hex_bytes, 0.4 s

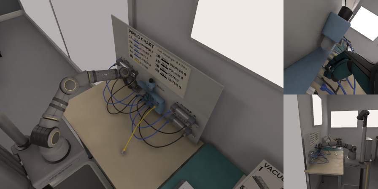R 28 936 782, 31 95 6, 64 -16 -75, 9, tips 13 27 104, 18 49 106, 3 48 105. Base. Camera 1058, 0 75 66, 100 -1 0

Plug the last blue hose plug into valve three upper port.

80F7FD7EB800800800FFF800800800800800800800800800800800800
